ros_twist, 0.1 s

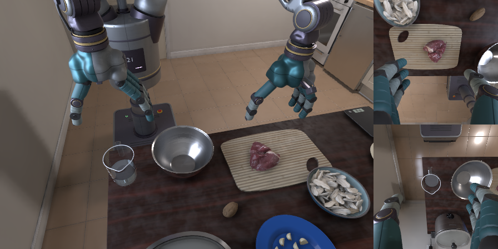R 750 -65 1113, 0 0 -100, 0 100 0, 202, tips 0 -119 232, 37 116 235, 0 116 235, -37 116 235. L 788 529 1039, -2 -1 -100, 0 -100 1, 176, tips 0 105 233, 37 -99 235, 0 -99 235, -37 -99 235. Camera 1345 48 1597, -70 16 -70, 23 97 0

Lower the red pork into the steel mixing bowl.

right_twist: {linear: {x: 0.000, y: 0.000, z: 0.000}, angular: {x: 0.00, y: 0.00, z: 0.00}}
right_gripper: {position: 0.202}
right_thumb: {thumb_x: 0.000, thumb_y: 0.000, thumb_z: 0.000}
right_index: {index_x: 0.000, index_y: 0.000, index_z: 0.000}
right_middle: {middle_x: 0.000, middle_y: 0.000, middle_z: 0.000}
right_ring: {ring_x: 0.000, ring_y: 0.000, ring_z: 0.000}
left_twist: {linear: {x: 0.043, y: 0.008, z: -0.231}, angular: {x: 0.02, y: -0.01, z: -0.01}}
left_gripper: {position: 0.167}
left_thumb: {thumb_x: 0.000, thumb_y: -0.099, thumb_z: 0.012}
left_index: {index_x: 0.000, index_y: 0.070, index_z: 0.010}
left_middle: {middle_x: 0.000, middle_y: 0.070, middle_z: 0.010}
left_ring: {ring_x: 0.000, ring_y: 0.070, ring_z: 0.010}
